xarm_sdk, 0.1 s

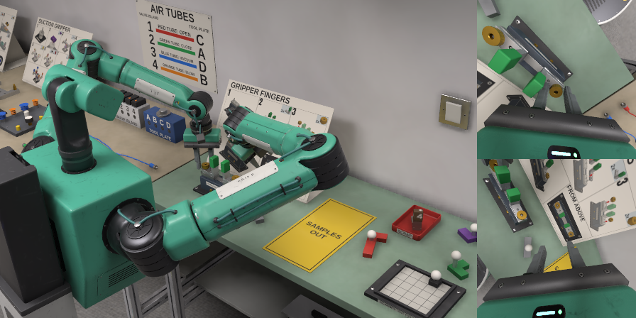R 597 -11 192, 53 24 -81, 85 -15 51, 43. L 560 225 86, 0 0 -100, -67 75 0, 31. Base. Camera -463 -1254 1128, 54 68 -50, 76 -64 -6
right.set_servo_cartesian([596.8, -11.4, 191.7, 147.7, -16.5, 90.1])
right.set_gripper_position(334)
left.set_servo_cartesian([560.2, 225.2, 86.0, -179.9, 0.2, -138.2])
left.set_gripper_position(237)
base.move(0.0, 0.0, 0.0)

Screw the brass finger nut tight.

right.set_servo_cartesian([597.1, -11.4, 191.5, 147.7, -16.6, 90.1])
left.set_servo_cartesian([560.4, 224.6, 96.9, -179.9, 0.2, -138.2])
